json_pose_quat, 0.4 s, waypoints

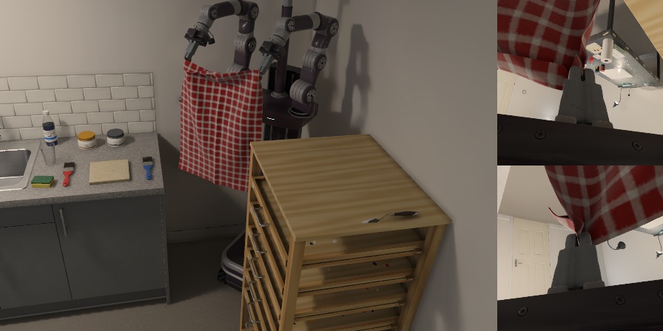R 426 -226 673, 67 -2 -74, 2 100 -1, 2. L 365 122 672, 68 -7 -73, 10 100 -1, 3. Camera 1979 1026 1334, -74 -43 -52, -53 85 5
{"right": {"position": [0.426, -0.226, 0.673], "rotation": [0.362, 0.009, 0.932, -0.008], "gripper": 0.002}, "left": {"position": [0.365, 0.122, 0.672], "rotation": [0.366, 0.043, 0.929, -0.023], "gripper": 0.003}}

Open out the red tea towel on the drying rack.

{"right": {"position": [0.449, -0.132, 0.543], "rotation": [0.224, -0.100, 0.969, 0.019], "gripper": 0.000}, "left": {"position": [0.330, 0.200, 0.543], "rotation": [0.234, -0.069, 0.970, 0.013], "gripper": 0.005}}
